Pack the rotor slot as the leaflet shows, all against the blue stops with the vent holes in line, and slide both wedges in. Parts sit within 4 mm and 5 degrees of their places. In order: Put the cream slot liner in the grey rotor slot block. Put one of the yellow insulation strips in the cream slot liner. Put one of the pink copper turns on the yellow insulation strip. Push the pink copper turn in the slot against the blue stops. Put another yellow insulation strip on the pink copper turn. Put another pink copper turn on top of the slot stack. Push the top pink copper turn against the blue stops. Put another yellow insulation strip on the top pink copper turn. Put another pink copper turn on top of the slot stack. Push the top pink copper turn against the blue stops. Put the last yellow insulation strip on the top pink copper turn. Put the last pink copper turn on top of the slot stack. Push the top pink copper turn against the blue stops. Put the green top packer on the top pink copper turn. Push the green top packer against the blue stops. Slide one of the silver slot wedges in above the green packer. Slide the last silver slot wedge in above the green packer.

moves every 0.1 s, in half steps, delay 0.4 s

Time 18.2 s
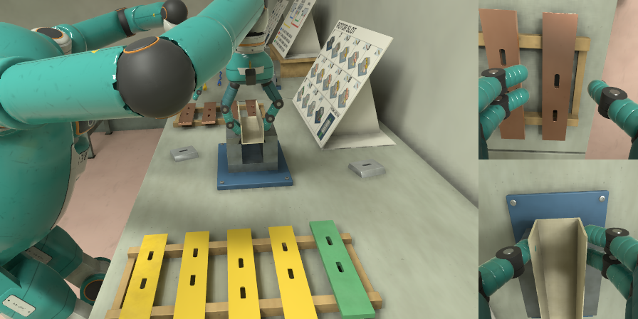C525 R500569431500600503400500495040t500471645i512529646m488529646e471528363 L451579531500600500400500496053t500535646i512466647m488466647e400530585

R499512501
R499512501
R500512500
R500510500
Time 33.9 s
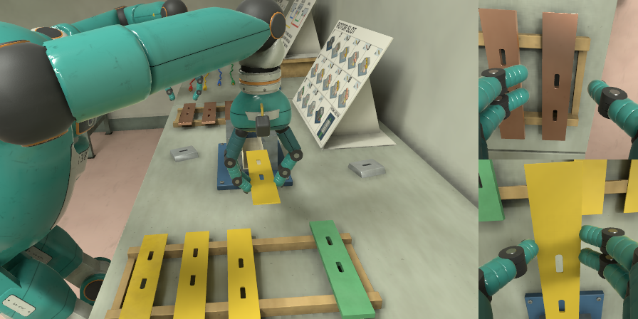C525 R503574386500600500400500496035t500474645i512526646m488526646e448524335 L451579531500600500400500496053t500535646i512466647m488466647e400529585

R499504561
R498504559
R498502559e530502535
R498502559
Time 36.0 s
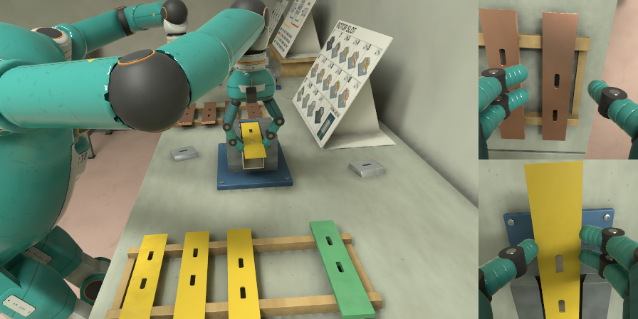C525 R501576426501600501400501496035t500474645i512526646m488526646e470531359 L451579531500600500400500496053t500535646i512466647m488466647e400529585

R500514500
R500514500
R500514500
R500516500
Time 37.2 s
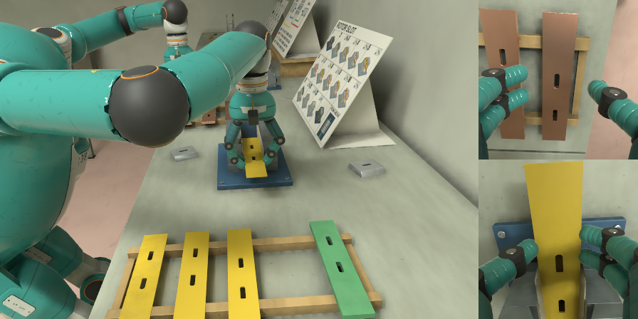C525 R501586426500600501400500496035t500474645i512526646m488526646e469535358 L451579531500600500400500496053t500535646i512466647m488466647e400529585

R501510499
R501508501
R501506501
hold
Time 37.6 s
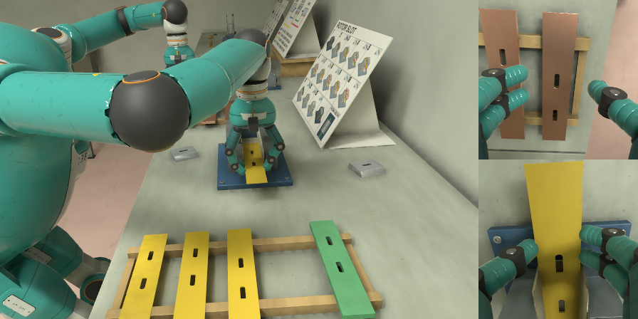C525 R501589426500600501400500496035t500474645i512526646m488526646e469536358 L451579531500600500400500496053t500535646i512466647m488466647e400529585

hold
hold
hold
Rt500511497i500491498m500491498
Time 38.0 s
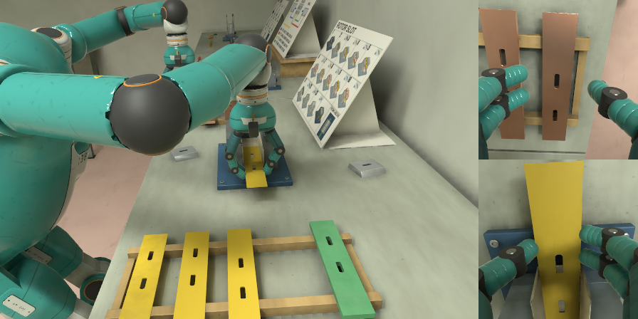C525 R501591426500600501400500496035t500474645i512526646m488526646e469537358 L451579531500600500400500496053t500535646i512466647m488466647e400529585

R497502500t500504499i500497499m500497499
Rt500499500i500501500m500501500
Rt500498500i500502500m500502500
Rt500497500i500503500m500503500
Rt500496500i500504500m500504500
Rt500495500i500504500m500504500
hold
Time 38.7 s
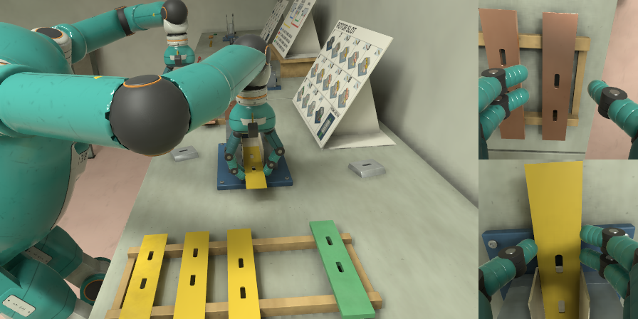C525 R501591426500600501400500496037t500473645i512527647m488527646e469537357 L451579531500600500400500496053t500535646i512466647m488466647e400529585

Ri500502500m500502500
hold
hold
hold
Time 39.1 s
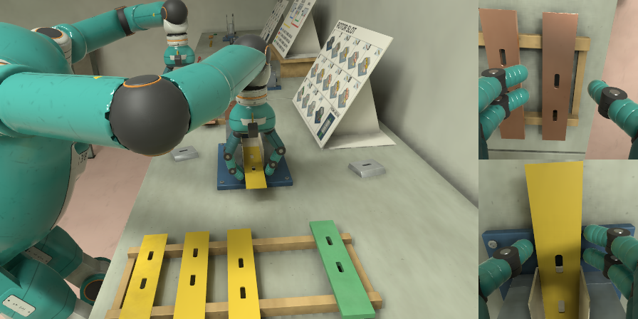C525 R501591426500600501400500496046t500468645i512531647m488531646e469537357 L451579531500600500400500496053t500535646i512466647m488466647e400529585

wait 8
R501500496
R501500490
R500500480
R501500470
R501500462
R503500458
R501502456
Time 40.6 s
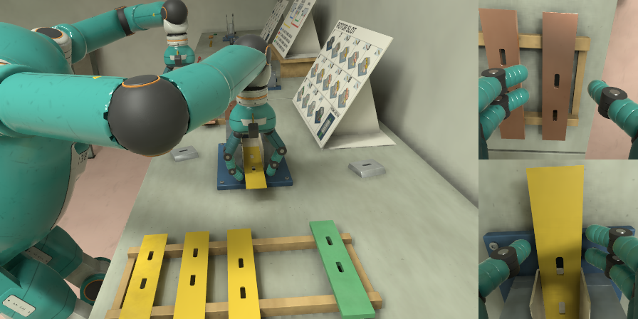C525 R501591425500600501400500496049t500466645i512532647m488532646e469537357 L451579531500600500400500496053t500535646i512466647m488466647e400529585

R498502456497500500500
R500500455
R503498455
R505500458
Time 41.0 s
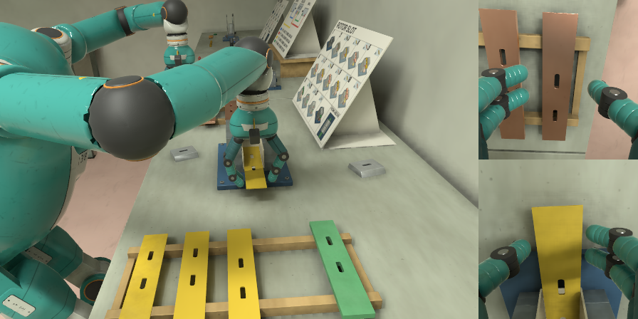C525 R501591417500600501400500496049t500466645i512532647m488532646e465536351 L451579531500600500400500496053t500535646i512466647m488466647e400529585

R507500462
R517500474
R528500491
R534500503
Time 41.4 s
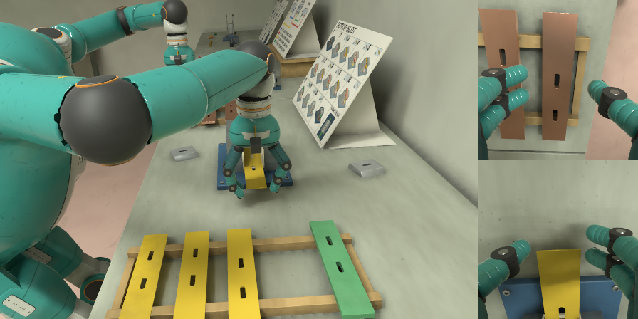C525 R501592408500600500400500496049t500466645i512532647m488532646e460534345 L451579531500600500400500496053t500535646i512466647m488466647e400529585

R533500504
R520500511e514498517
R507500518
R502498521
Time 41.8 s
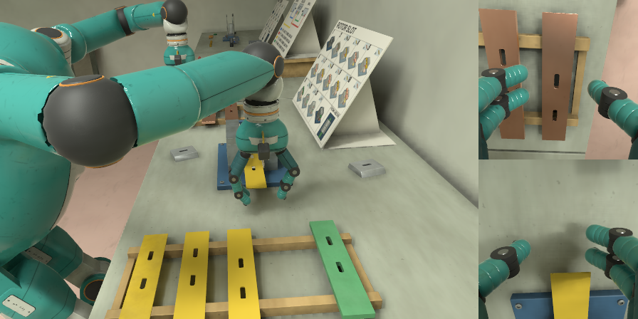C525 R505592402500600500400500496049t500466645i512532647m488532646e459534343 L451579531500600500400500496053t500535646i512466647m488466647e400529585

R497500520
R497500523
R499500524
R500500523
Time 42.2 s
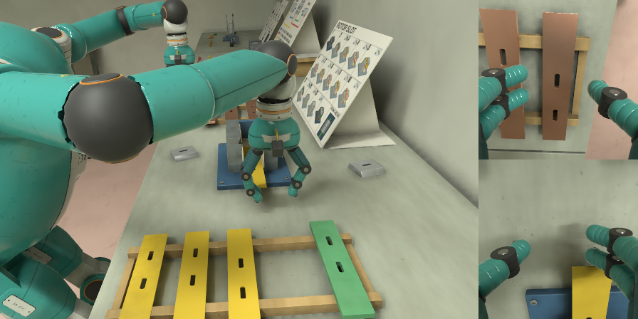C525 R510591405500600500400500496049t500466645i512532647m488532646e462534347 L451578531500600500400500496053t500535646i512466647m488466647e400529585

R500500523
R500502520
R500500520
R499500521
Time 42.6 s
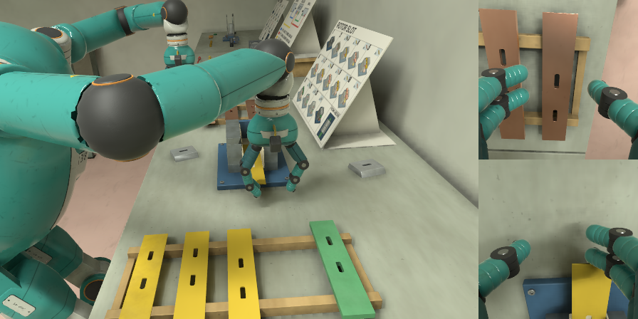C525 R509591409500600500400500496049t500466645i512532647m488532646e464535350 L451579531500600500400500496053t500535646i512466647m488466647e400529585

R499500521
R499500518
R499500516
R499500510
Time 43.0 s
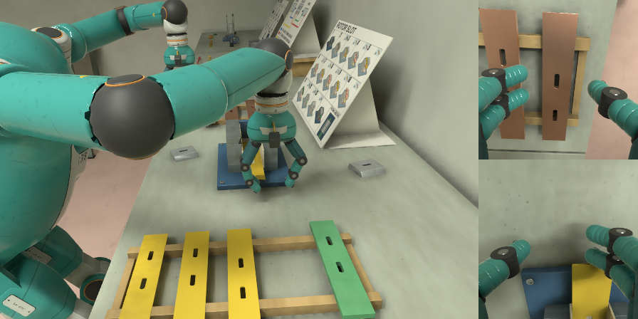C525 R509591414500600500400500496049t500466645i512532647m488532646e467536353 L451579531500600500400500496053t500535646i512466647m488466647e400529585

R500500508
R500500508
R500500508
hold
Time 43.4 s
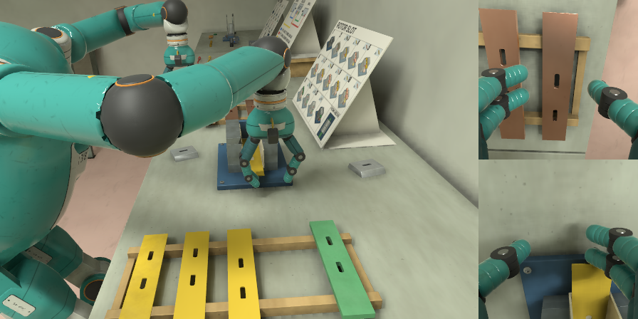C525 R509592418500600500400500496049t500466645i512532647m488532646e468537355 L451579531500600500400500496053t500535646i512466647m488466647e400529585

R500500503
hold
hold
hold
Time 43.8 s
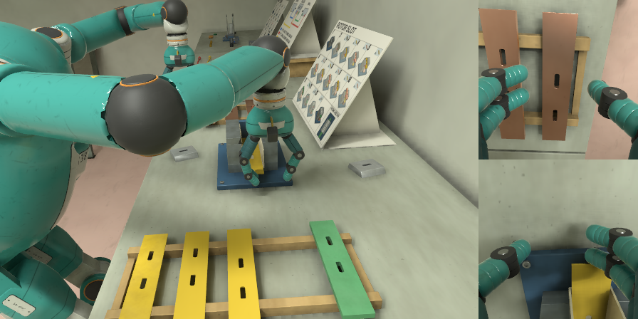C525 R509592420500600500400500496049t500466645i512532647m488532646e469537357 L451579531500600500400500496053t500535646i512466647m488466647e400529585

R500498497
R500496492
R500492486
R497486483
R491470489
R486456494
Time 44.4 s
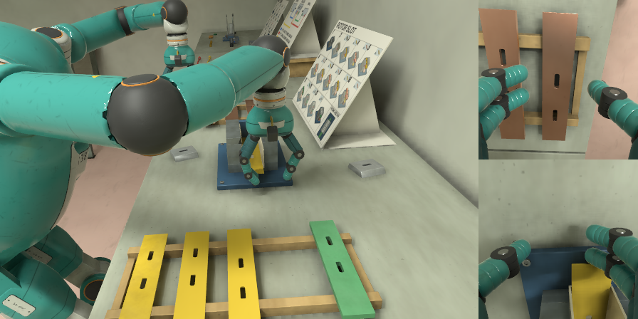C525 R509591420500600500400500496049t500466645i512532647m488532646e469537357 L451579531500600500400500496053t500535646i512466647m488466647e400529585

R483448500
R483446503
R483444500
R483444497
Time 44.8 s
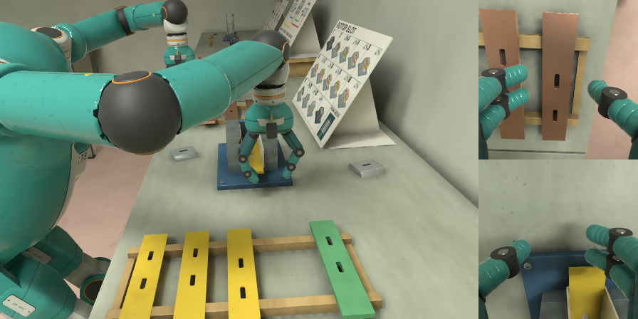C525 R508588417500600500400500496049t500466645i512532647m488532646e467535354 L451579531500600500400500496053t500535646i512466647m488466647e400529585

R484450499
R486458500
R489472500
R493482499
